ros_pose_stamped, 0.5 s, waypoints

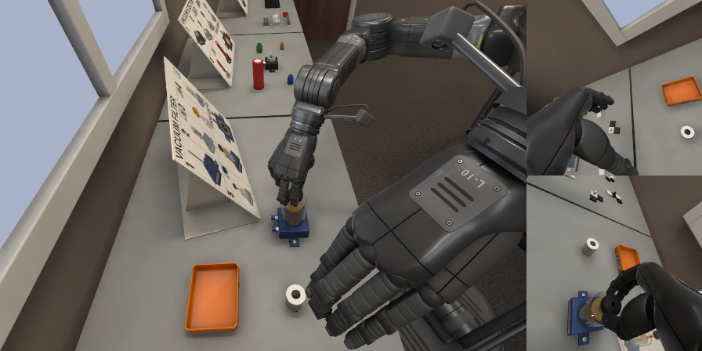R 508 -273 981, -1 -1 -100, 81 59 -1, 25, tips 15 29 124, 24 68 125, 5 68 125, -10 42 57, -22 41 51. L 583 -16 1200, 0 0 -100, -100 0 0, 96, tips 15 12 123, 21 -106 124, 4 -106 125, -13 -107 122, -28 -104 102. Camera 716 47 1457, -26 -62 -74, -91 42 -3
right_pose: {position: {x: 0.5079, y: -0.2728, z: 0.9806}, orientation: {x: -0.452, y: -0.892, z: 0.004, w: 0.002}}
right_gripper: {position: 0.0245}
right_thumb: {thumb_x: 0.0151, thumb_y: 0.0285, thumb_z: 0.1239}
right_index: {index_x: 0.0242, index_y: 0.0681, index_z: 0.1251}
right_middle: {middle_x: 0.0050, middle_y: 0.0680, middle_z: 0.1246}
right_ring: {ring_x: -0.0096, ring_y: 0.0416, ring_z: 0.0566}
right_little: {little_x: -0.0216, little_y: 0.0412, little_z: 0.0514}
left_pose: {position: {x: 0.5834, y: -0.0155, z: 1.2004}, orientation: {x: -0.707, y: 0.707, z: 0.000, w: 0.001}}
left_gripper: {position: 0.0960}
left_thumb: {thumb_x: 0.0150, thumb_y: 0.0120, thumb_z: 0.1231}
left_index: {index_x: 0.0211, index_y: -0.1056, index_z: 0.1242}
left_middle: {middle_x: 0.0040, middle_y: -0.1062, middle_z: 0.1253}
left_ring: {ring_x: -0.0126, ring_y: -0.1069, ring_z: 0.1215}
left_little: {little_x: -0.0281, little_y: -0.1044, little_z: 0.1022}

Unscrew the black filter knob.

right_pose: {position: {x: 0.5090, y: -0.2736, z: 0.9823}, orientation: {x: -0.083, y: -0.997, z: -0.001, w: 0.001}}
right_gripper: {position: 0.0099}
right_thumb: {thumb_x: 0.0181, thumb_y: 0.0606, thumb_z: 0.1099}
right_index: {index_x: 0.0216, index_y: 0.0505, index_z: 0.1193}
right_middle: {middle_x: 0.0052, middle_y: 0.0524, middle_z: 0.1181}
right_ring: {ring_x: -0.0107, ring_y: 0.0425, ring_z: 0.0557}
right_little: {little_x: -0.0213, little_y: 0.0412, little_z: 0.0513}
left_pose: {position: {x: 0.5836, y: -0.0149, z: 1.2003}, orientation: {x: -0.707, y: 0.707, z: 0.000, w: 0.001}}
